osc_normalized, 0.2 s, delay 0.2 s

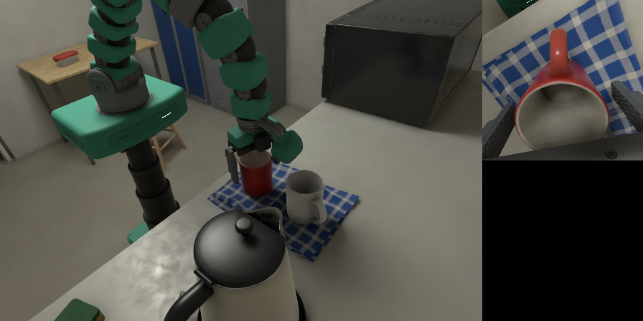R 572 30 967, -1 -1 -100, 25 97 -1, 110. Camera 974 -391 1438, -58 54 -61, 73 68 -10

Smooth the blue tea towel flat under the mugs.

[-0.071, 0.068, 0.243, 0.000, 0.000, 0.000, -0.99]
